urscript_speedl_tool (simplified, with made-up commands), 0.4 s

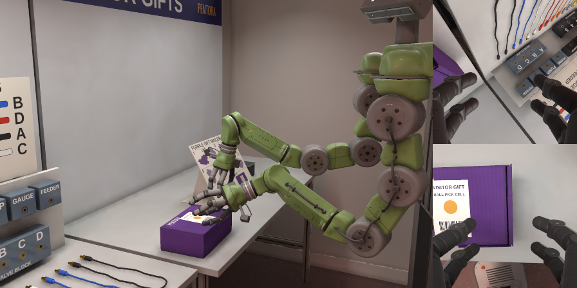R 10 472 1503, -20 98 8, 40 1 92, 69, tips 18 -42 147, 18 42 147, -18 42 147, -18 -43 147. L -52 459 1225, -91 42 -2, -29 -65 -70, 69, tips 18 43 146, 18 -42 146, -18 -43 147, -18 43 146. Base. Camera 635, 0 20 98, 100 0 0

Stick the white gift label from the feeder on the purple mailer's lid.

right: speedl(in_tool([0.002, 0.172, -0.053, 0.00, 0.00, 0.00]), a=5)
right: rq_move(110)
right: set_thumb([0.000, 0.000, 0.000])
right: set_index([0.000, 0.000, 0.000])
right: set_middle([0.000, 0.006, 0.000])
right: set_ring([0.000, -0.003, 0.000])
left: speedl(in_tool([-0.001, -0.001, 0.000, 0.00, 0.00, 0.00]), a=5)
left: rq_move(114)
left: set_thumb([0.000, 0.000, 0.000])
left: set_index([0.000, 0.000, 0.000])
left: set_middle([0.000, 0.000, 0.000])
left: set_ring([0.000, 0.000, 0.000])
set_base([0.000, 0.000, 0.000])
